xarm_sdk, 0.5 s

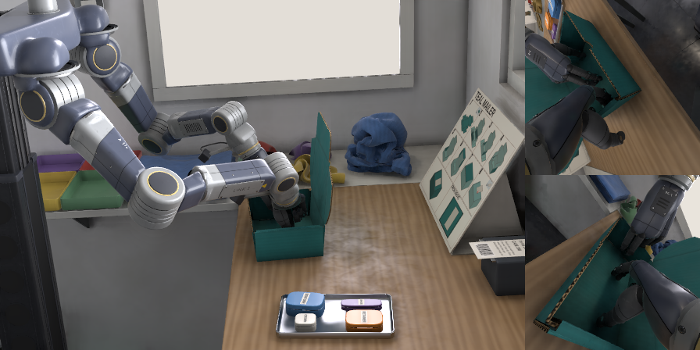R 536 -37 17, 21 4 -98, -9 100 2, 87, tips 14 -4 125, 23 100 125, 7 96 126, -10 41 60, -22 41 54. L 501 127 49, 38 48 -79, -29 87 39, 56, tips 15 -13 124, 23 -85 125, 6 -85 125, -10 -40 65, -22 -39 59. Base. Camera 539 -1769 810, -3 94 -34, 100 1 -6
right.set_servo_cartesian([536.3, -36.9, 16.6, 178.9, 12.0, -175.3])
right.set_gripper_position(772)
right.move_thumb(13.9, -4.5, 124.7)
right.move_index(23.1, 99.6, 125.5)
right.move_middle(6.5, 95.9, 125.6)
right.move_ring(-10.4, 41.4, 60.0)
right.move_little(-21.7, 40.6, 54.2)
left.set_servo_cartesian([500.7, 126.9, 49.4, 153.5, 28.1, -175.0])
left.set_gripper_position(499)
left.move_thumb(15.1, -13.3, 124.1)
left.move_index(23.5, -84.6, 125.0)
left.move_middle(5.8, -84.7, 125.1)
left.move_ring(-10.0, -39.8, 65.4)
left.move_little(-21.7, -38.9, 59.2)
base.move(0.0, 0.0, 0.0)

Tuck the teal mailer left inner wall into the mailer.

right.set_servo_cartesian([536.1, -38.7, 5.3, 179.1, 11.8, -175.0])
right.set_gripper_position(634)
right.move_thumb(15.5, 3.8, 125.8)
right.move_index(23.0, 94.6, 126.5)
right.move_middle(6.5, 95.0, 125.6)
right.move_ring(-10.4, 42.5, 58.2)
right.move_little(-21.3, 40.6, 52.8)
left.set_servo_cartesian([502.6, 130.4, 31.7, 155.7, 27.9, -175.0])
left.set_gripper_position(322)
left.move_thumb(14.6, -12.8, 124.6)
left.move_index(23.6, -74.8, 125.1)
left.move_middle(5.9, -75.5, 124.7)
left.move_ring(-10.0, -40.7, 66.0)
left.move_little(-21.2, -39.2, 58.9)
